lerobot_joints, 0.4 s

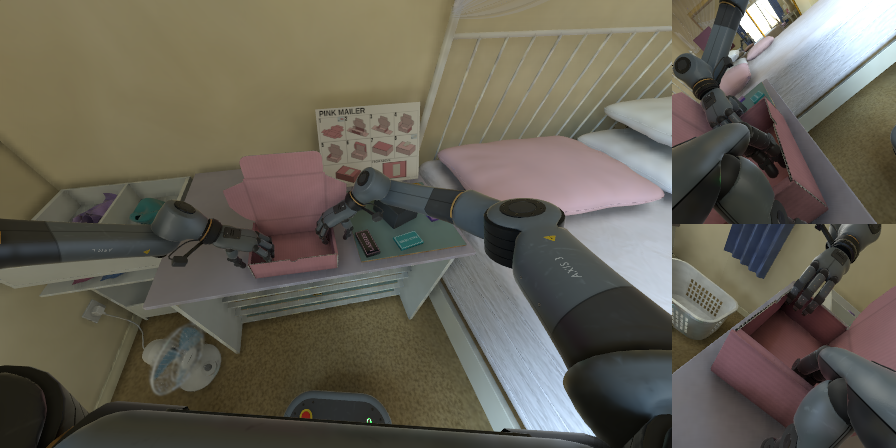R joints 73 29 -93 50 -42 56 92, 583 30 791, 0 0 -100, -21 98 0, 47, tips 17 15 123, 26 78 125, 6 79 125, -15 78 121. L joints 77 89 -118 103 -16 35 70, 463 252 816, 2 -10 -99, -21 97 -10, 58, tips 17 -9 124, 27 -84 125, 6 -84 125, -16 -83 121. Torso joints 610. Base. Head 3 48. Camera 129 4 1363, 67 3 -74, 5 -100 0
{"right_j1.pos": 73.4, "right_j2.pos": 28.6, "right_j3.pos": -93.3, "right_j4.pos": 50.4, "right_j5.pos": -42.3, "right_j6.pos": 55.9, "right_j7.pos": 91.5, "right_grip.pos": 49, "right_thumb_x.pos": 17.3, "right_thumb_y.pos": 15.0, "right_thumb_z.pos": 123.2, "right_index_x.pos": 26.4, "right_index_y.pos": 78.4, "right_index_z.pos": 124.6, "right_middle_x.pos": 5.6, "right_middle_y.pos": 79.0, "right_middle_z.pos": 124.8, "right_ring_x.pos": -15.4, "right_ring_y.pos": 78.3, "right_ring_z.pos": 120.9, "left_j1.pos": 76.7, "left_j2.pos": 88.8, "left_j3.pos": -118.3, "left_j4.pos": 103.4, "left_j5.pos": -15.9, "left_j6.pos": 35.0, "left_j7.pos": 69.5, "left_grip.pos": 60, "left_thumb_x.pos": 16.9, "left_thumb_y.pos": -9.5, "left_thumb_z.pos": 123.8, "left_index_x.pos": 26.9, "left_index_y.pos": -84.1, "left_index_z.pos": 124.7, "left_middle_x.pos": 5.6, "left_middle_y.pos": -83.6, "left_middle_z.pos": 124.8, "left_ring_x.pos": -15.9, "left_ring_y.pos": -83.3, "left_ring_z.pos": 120.6, "t1.pos": 610.1, "forward.pos": 0.0, "left.pos": 0.0, "turn_left.pos": 0.0, "pan.pos": 3.0, "tilt.pos": 48.1}

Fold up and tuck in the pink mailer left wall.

{"right_j1.pos": 73.4, "right_j2.pos": 28.7, "right_j3.pos": -93.3, "right_j4.pos": 50.6, "right_j5.pos": -42.4, "right_j6.pos": 55.8, "right_j7.pos": 91.6, "right_grip.pos": 50, "right_thumb_x.pos": 17.4, "right_thumb_y.pos": 15.1, "right_thumb_z.pos": 123.2, "right_index_x.pos": 26.9, "right_index_y.pos": 78.8, "right_index_z.pos": 124.6, "right_middle_x.pos": 5.6, "right_middle_y.pos": 79.2, "right_middle_z.pos": 124.7, "right_ring_x.pos": -14.9, "right_ring_y.pos": 78.3, "right_ring_z.pos": 120.9, "left_j1.pos": 76.6, "left_j2.pos": 89.1, "left_j3.pos": -118.3, "left_j4.pos": 104.0, "left_j5.pos": -16.1, "left_j6.pos": 34.8, "left_j7.pos": 69.5, "left_grip.pos": 60, "left_thumb_x.pos": 16.8, "left_thumb_y.pos": -9.7, "left_thumb_z.pos": 123.8, "left_index_x.pos": 27.0, "left_index_y.pos": -83.3, "left_index_z.pos": 124.7, "left_middle_x.pos": 5.6, "left_middle_y.pos": -83.8, "left_middle_z.pos": 124.8, "left_ring_x.pos": -15.5, "left_ring_y.pos": -83.5, "left_ring_z.pos": 120.6, "t1.pos": 610.1, "forward.pos": 0.0, "left.pos": 0.0, "turn_left.pos": 0.0, "pan.pos": 3.2, "tilt.pos": 48.0}
